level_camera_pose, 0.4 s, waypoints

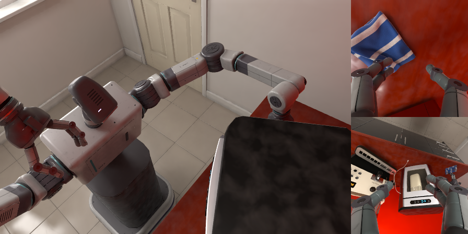R -301 506 300, 47 87 -18, 36 0 93, 69, tips 0 -44 146, 12 43 146, -12 43 147. L 342 897 571, 16 98 -9, 85 -19 -49, 70, tips 0 44 145, 12 -43 147, -12 -42 147. Camera 1868, -7 78 62, 100 9 0
R425626325547587482536500593069t500500500i500500500m500500500 L586724393516598491585481451070t500500500i500500500m500500500

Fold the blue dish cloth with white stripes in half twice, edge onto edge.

L583721395521597488584476452070m500499500
